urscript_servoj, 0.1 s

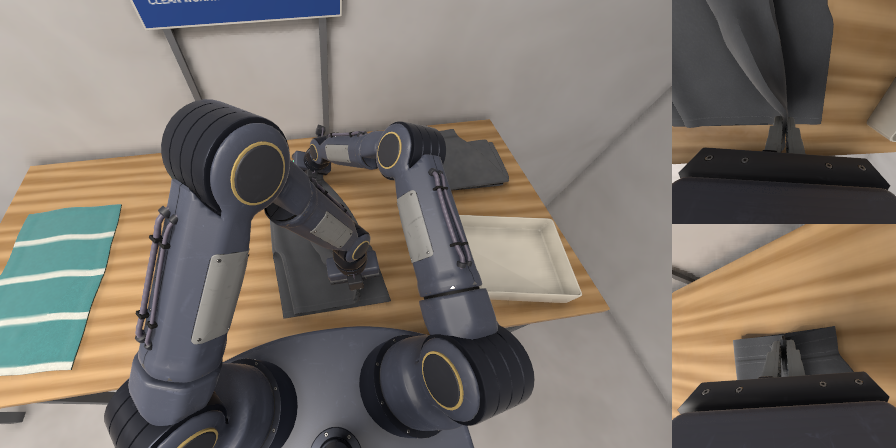R joints -8 78 4 56 -19 21 24, 710 7 41, 44 33 -84, -1 -93 -37, 8. L joints -47 58 -4 111 -10 21 54, 297 -97 68, -5 -13 -99, -1 -99 13, 5. Torso joints 579. Base. Head -8 58. Camera 42 -10 778, 52 -7 -85, -14 -99 0
servoj([-0.1329, 1.3544, 0.0779, 0.9775, -0.3268, 0.3657, 0.4229]) # right
rq_move(237) # right
servoj([-0.8232, 1.0203, -0.0627, 1.9452, -0.1715, 0.3727, 0.9462]) # left
rq_move(243) # left
set_torso([0.579])
set_base([0.000, 0.000, 0.0000])
set_head([-0.1392, 1.0120])

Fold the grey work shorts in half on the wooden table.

servoj([-0.0906, 1.3633, 0.1252, 0.9778, -0.3202, 0.3556, 0.3850]) # right
rq_move(245) # right
servoj([-0.8248, 1.0969, -0.0674, 1.9141, -0.1701, 0.3249, 0.9493]) # left
rq_move(239) # left
